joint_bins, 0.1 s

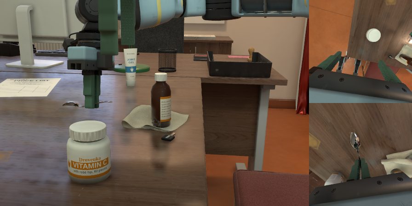R joints 122 50 -93 77 100 -82 47, 603 -334 73, -1 19 -98, -36 -92 -17, 6. L joints 138 0 -84 78 -77 98 -100, 481 -73 236, 0 0 -100, 0 -100 0, 110. Torso joints 303. Camera 378 409 283, 11 -96 -26, -99 -11 1

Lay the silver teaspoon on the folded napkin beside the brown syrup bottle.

126 133 131 126 132 125 108 14 128 128 128 128 128 128 128 255 128
